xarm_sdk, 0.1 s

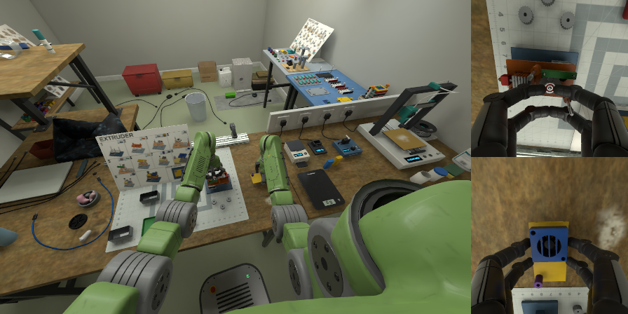R 514 -301 43, 0 0 -100, -100 7 0, 54, tips 18 -35 146, 18 35 146, -18 35 146, -18 -35 146. L 585 -48 71, 0 -3 -100, 2 100 -3, 9, tips 18 12 131, 18 -13 130, -18 -6 130, -18 6 130. Base. Camera 108 -24 789, 60 -18 -78, -29 -96 0
right.set_servo_cartesian([514.2, -301.2, 43.3, -179.9, 0.2, -94.0])
right.set_gripper_position(361)
right.move_thumb(18.4, -34.7, 146.4)
right.move_index(18.4, 34.8, 146.2)
right.move_middle(-18.4, 34.8, 146.2)
right.move_ring(-18.4, -34.7, 146.4)
left.set_servo_cartesian([585.0, -48.4, 71.2, -178.0, 0.1, 178.9])
left.set_gripper_position(60)
left.move_thumb(18.5, 12.3, 130.9)
left.move_index(18.4, -12.6, 130.3)
left.move_middle(-18.4, -5.9, 130.0)
left.move_ring(-18.4, 5.7, 130.1)
base.move(0.0, 0.0, 0.0)

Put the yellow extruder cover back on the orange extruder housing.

right.set_servo_cartesian([514.3, -301.6, 43.3, -179.9, 0.1, -94.0])
right.set_gripper_position(260)
right.move_thumb(18.3, -27.5, 145.3)
right.move_index(18.4, 24.8, 144.4)
right.move_middle(-18.4, 24.8, 144.3)
right.move_ring(-18.4, -24.5, 144.5)
left.set_servo_cartesian([584.6, -48.4, 69.7, -178.0, 0.1, 178.9])
left.set_gripper_position(0)
left.move_thumb(18.5, 6.4, 127.6)
left.move_index(18.4, -4.3, 125.6)
left.move_middle(-18.4, 2.2, 125.3)
left.move_ring(-18.4, -2.3, 125.3)
